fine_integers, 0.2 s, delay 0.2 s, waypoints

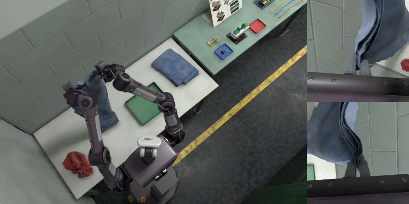R 590 -49 920, 67 31 -67, 70 2 71, 7. L 594 115 915, 67 -8 -74, -74 0 -67, 7. Base. Camera -132 138 2206, 27 -24 -93, -63 -78 1
58963,-4857,91971,16981,19744,10497,663,59444,11510,91468,-17872,18463,-7787,717,0,0,0

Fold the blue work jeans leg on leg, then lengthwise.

59195,-4834,92050,16980,19718,10511,515,59681,11640,91526,-17772,18515,-7852,511,-218,-93,3
